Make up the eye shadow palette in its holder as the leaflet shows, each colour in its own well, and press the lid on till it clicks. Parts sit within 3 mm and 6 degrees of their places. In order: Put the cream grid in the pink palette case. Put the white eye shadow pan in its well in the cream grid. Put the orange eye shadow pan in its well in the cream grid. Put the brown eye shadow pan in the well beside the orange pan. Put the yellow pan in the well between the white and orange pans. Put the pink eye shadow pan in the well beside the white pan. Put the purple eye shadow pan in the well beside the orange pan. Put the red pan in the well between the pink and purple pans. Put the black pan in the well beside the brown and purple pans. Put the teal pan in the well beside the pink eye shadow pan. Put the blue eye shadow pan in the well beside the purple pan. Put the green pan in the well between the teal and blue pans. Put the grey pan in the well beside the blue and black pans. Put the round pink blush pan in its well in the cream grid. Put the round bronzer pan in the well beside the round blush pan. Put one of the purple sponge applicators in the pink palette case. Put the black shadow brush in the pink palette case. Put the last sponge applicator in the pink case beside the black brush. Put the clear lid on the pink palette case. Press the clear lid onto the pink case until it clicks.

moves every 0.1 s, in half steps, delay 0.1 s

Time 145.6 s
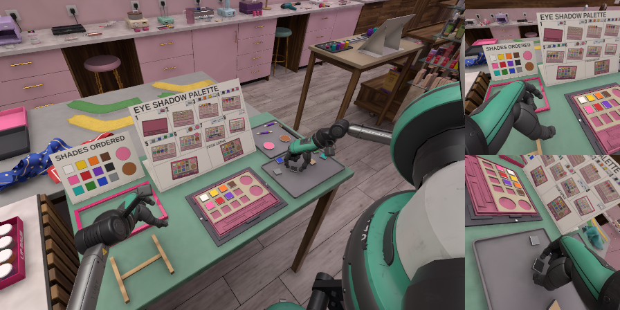C541 R565659419500600500406500533020t515523625i515571626m506544574r490540566l479539559e655596363 L455637349546582535560501420045t515494624i515413626m506456574r490460566l478461559e472584233

R500508500
R500500500
hold
Ri499500500
hold
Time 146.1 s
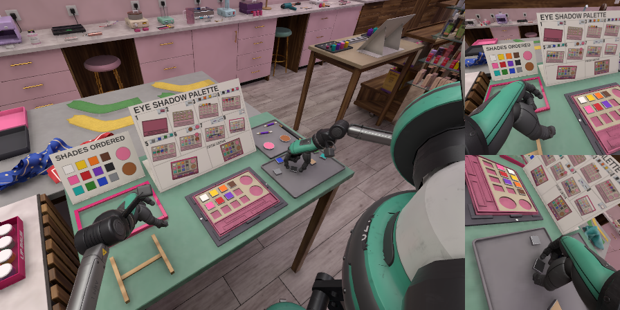C541 R565660419500600500406500533020t515522625i516571626m506544574r490540566l479539559e655596364 L455637349546582535560501420045t515494624i515413626m506456574r490460566l478461559e472584233

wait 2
Rt500502500i500498500
Rt500506500i500494500
hold
Rt500505500i500494500
Rt500505500i501494500
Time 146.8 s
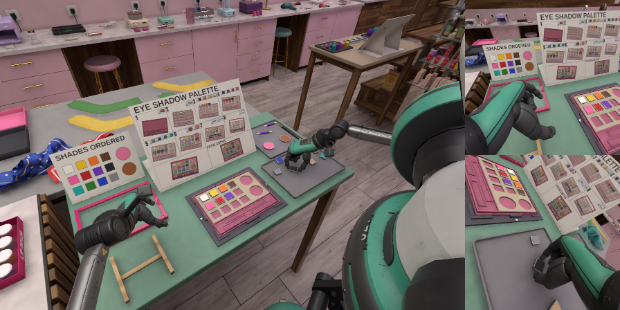C541 R565660419500600500406500533015t515526625i515569626m506544574r490540566l479539559e655596363 L455637349546582535560501420045t515494624i515413626m506456574r490460566l478461559e472584233

Rt500501499i500497499
Rt500505498i501493498m500500499r500500499l500500499
Rt501506498m500500497r500500497l500500497
hold
